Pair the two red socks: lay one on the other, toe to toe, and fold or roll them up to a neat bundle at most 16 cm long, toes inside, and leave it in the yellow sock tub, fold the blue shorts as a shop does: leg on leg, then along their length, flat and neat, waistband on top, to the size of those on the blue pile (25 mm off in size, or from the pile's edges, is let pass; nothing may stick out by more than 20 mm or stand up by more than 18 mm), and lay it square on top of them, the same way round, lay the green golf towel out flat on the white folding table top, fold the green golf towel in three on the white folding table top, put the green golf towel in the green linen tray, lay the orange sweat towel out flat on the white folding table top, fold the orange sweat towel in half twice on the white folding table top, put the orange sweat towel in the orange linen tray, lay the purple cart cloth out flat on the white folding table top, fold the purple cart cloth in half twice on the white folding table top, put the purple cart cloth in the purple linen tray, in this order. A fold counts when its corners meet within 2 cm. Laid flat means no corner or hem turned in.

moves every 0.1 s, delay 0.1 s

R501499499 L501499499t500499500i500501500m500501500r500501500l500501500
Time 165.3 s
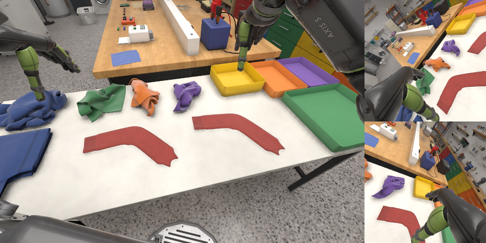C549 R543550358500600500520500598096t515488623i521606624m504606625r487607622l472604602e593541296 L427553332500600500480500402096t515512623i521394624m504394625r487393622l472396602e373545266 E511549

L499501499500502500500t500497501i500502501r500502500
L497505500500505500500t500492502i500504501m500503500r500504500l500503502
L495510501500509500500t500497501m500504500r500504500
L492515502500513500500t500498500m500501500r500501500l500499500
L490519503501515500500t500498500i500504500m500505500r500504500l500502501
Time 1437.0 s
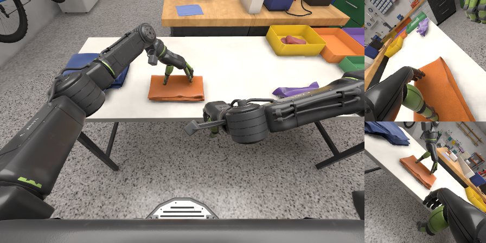C555 R525605321500600507486493599046t515516625i521577625m504577625r487578622l472580609e604544302 L497613384502600500402502482096t515511624i521396625m504396626r487395622l472397603e441563315 E500555

L500506498
hold
hold
hold
R500508500
R500518502501501500500t500499500i500501500m500501500r500501500l500501500
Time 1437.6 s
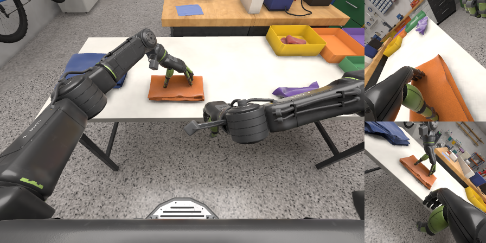C555 R525605321500600507486493599046t515516625i521577625m504577625r487578622l472580609e604544302 L497615384502600500402502482096t515510624i521396625m504396626r487395622l472397603e442565315 E500555

R501527504503502501500
R501531504505502501500t500497500i500503500m500503500r500503500l500503500
R502528503507502501500e498522500
R503523502508502501500t500496500i500504501m500504500r500504500l500504500e498519499
R504519501511502501500i500503500e499521498
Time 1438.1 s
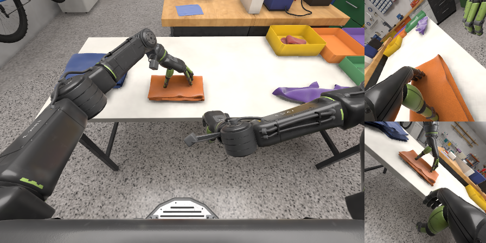C555 R526619323499599514489486598051t514514625i521580625m504580625r487580622l472583610e603555302 L497615384502600500402502482096t515510624i521396625m504396626r487395622l472397603e442565315 E500555

R505517500513502501500t501495500i500505500m500505500r500505500l500504500e499523497 Le502496501
R505514499515502501500i500503500e498523496
R506511498516502502500t500495500i500505500m500505500r500505500l501504500e497523495
R505508497516502502500i500503500
R504504498516502501500t500496500i500504500m500504500r500504500l500503499e498523493
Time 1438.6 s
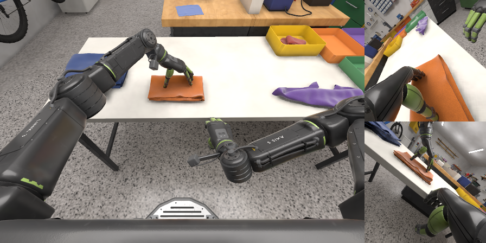C555 R529628324497593537493462592062t515508625i521586626m504586625r487586622l472588609e602567300 L497615384502600500402502482096t515510624i521396625m504396626r487395622l472397603e441565315 E500555

R504501497515502501500e500525489
R504501495514502500500t500496500i500503500m500503500r500504500l499505498e502526486
R504501493514502500500i500502500e502526484
R503499492515501501500t500496500i500503500m500503500r500503500l500506498e502524484
R504498491515501501500e502523484
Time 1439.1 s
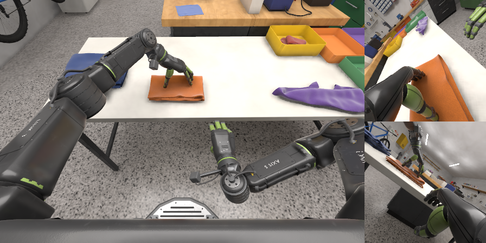C555 R531629323498579562497438579072t515503625i521590626m504590625r487591622l473589609e602581294 L497615384502600500402502482096t515510624i521396625m504396626r487395622l472397603e441565315 E500555

R504498490514502500500t500497500i500503500m500503500r500502500l500505498e501522483
R502497490513502500500r500502500e501519483
R501496491511501500500m500502500e502516484
R501497493508500500500e503511487
R501497495505500500500l499502499e502507491
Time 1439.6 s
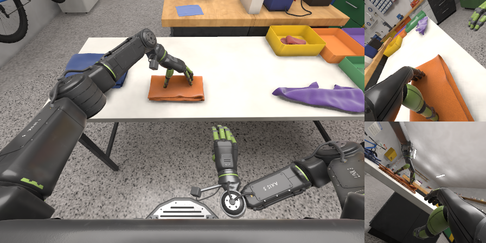C555 R533627319499561579499421561079t515500625i521594626m504594625r487594622l473594608e603592285 L497615384502600500402502482096t515510624i521396625m504396626r487395622l472397603e441565315 E500555

hold
R500499499501500500500
hold
hold
hold
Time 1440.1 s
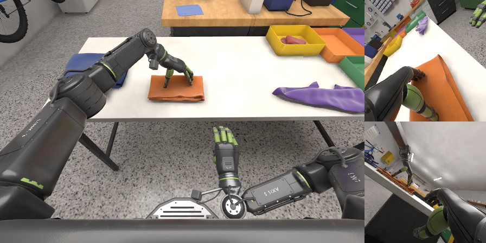C555 R533626318499557582499418557080t515499625i521594626m504594625r487594622l473592608e604594282 L497615384502600500402502482096t515510624i521396625m504396626r487395622l472397603e441565315 E500555

hold
hold
R499499500
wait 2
R499499499
hold
L499499499
L499500499
L500501499
L500501499
hold
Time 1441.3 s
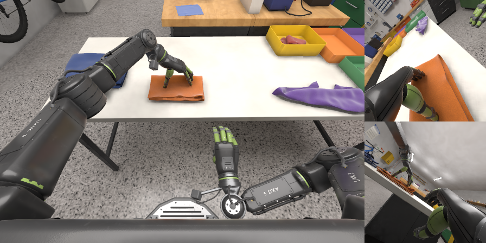C555 R533626318499557582499418557080t515499625i521594626m504594625r487594622l473592608e604594283 L497616384502600500402502482096t515511624i521396625m504396626r487395622l472397603e442565315 E500555

L499501499
hold
L500501499
L500501499
L499501498
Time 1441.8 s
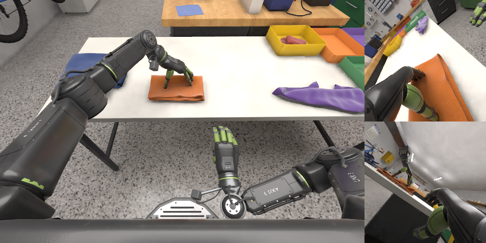C555 R533626318499557582499418557080t515499625i521594626m504594625r487594622l473592608e604594283 L497617385502600500402502482096t515511623i521396625m504396625r487395622l472397603e442565315 E500555

L499501498
hold
hold
hold
L500500499500499500500
L501500499500497500500
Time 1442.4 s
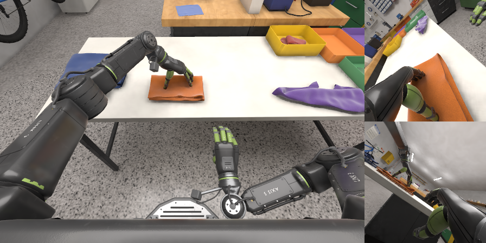C555 R533626319499557582499418557080t515499625i521594626m504594625r487594622l473592608e603594283 L497617384502600500402502482096t515511623i521396625m504396625r487395622l472397603e442565315 E500555

L502500499500494500500i499500500
L503500499500492500500
L504500499500491500500t502498501m499500500
L505500499500490500500
L505500499500489500500m499500499
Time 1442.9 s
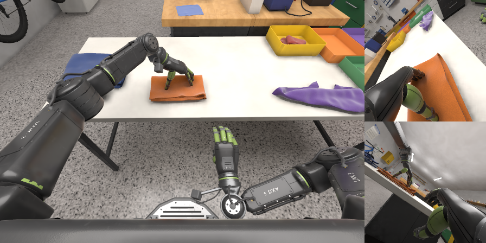C555 R533626319499557582499418557080t515499625i521594626m504594625r487594622l473592608e604594283 L499617384502600500404502471096t514511623i521396625m504396625r487395622l472397603e439567314 E500555

L505500499500488500500
L506501499500488500500
L506500499500489500500i501500500
L506500499500489500500
L506500499501489500500m500499501
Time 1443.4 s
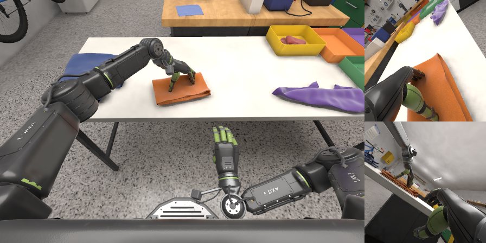C555 R533626319499557582499418557080t515499625i521594626m504594625r487594622l473592608e604594283 L502618384501600501412501452096t515511623i521396625m504396624r487395622l472397603e436567314 E500555

L506500499500489500500t502498501
L506500499500488500500
L507500499500488500500
L507500499500489500500
L508500498500489500500
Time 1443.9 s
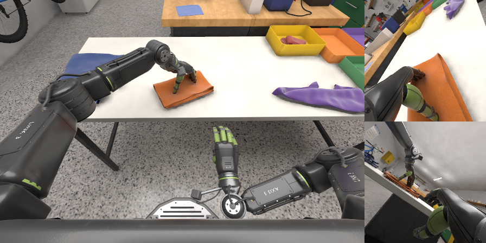C555 R533626319499557582499418557080t515499625i521594626m504594625r487594622l473592608e604594283 L505618384501600501424501434096t515510624i521396625m504396625r487395622l472397603e435566314 E500555

L508500498500489500500
L508500498500489500500
L508501497500489500500
L508501496500489500500
L508500496500489500500
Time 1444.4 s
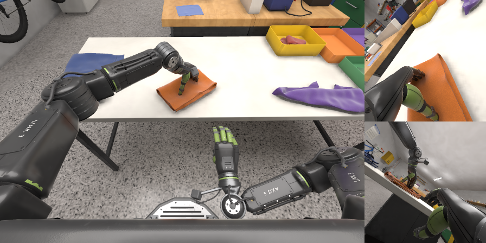C555 R533626319499557582499418557080t515499625i521594626m504594625r487594622l473592608e604594283 L509618384501600501439501421096t515510624i521396625m504396625r487395622l472397603e437566314 E500555

L509500496500489500500m500499500
L509501495500488500500
L508500495500488500500t503500500i500500499
L509500495500489500500
L509501495500489500500
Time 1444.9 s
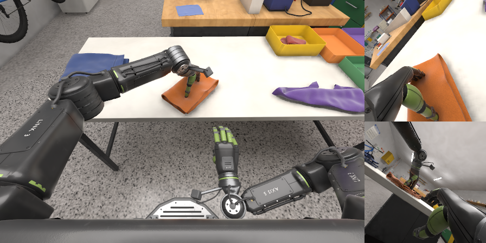C555 R533626319499557582499418557080t515499625i521594626m504594625r487594622l473592608e604594283 L514618382500600501459501409096t515510624i521396624m504395625r487395622l472397603e442566315 E500555

L509501495500489500500i500502501
L509500494500489500500t501500500i500505502
L508500494500489500500i500507502
L508501494500489500500i500507502
L508501494500489500500i500506501m500501500
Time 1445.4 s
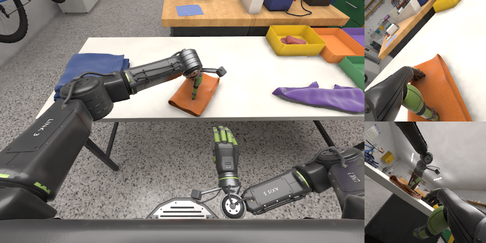C555 R533626319499557582499418557080t515499625i521594626m504594625r487594622l473592608e603594283 L518618380500600502477502403096t516511623i521399625m504395625r487395622l472397603e447566315 E500555

L508501492500489500500i500506501
L508501491500489500500i500506501
L508501491500489500500i500506501
L508501491500489500500i500506502
L508501491500489500500i500506501m501500500
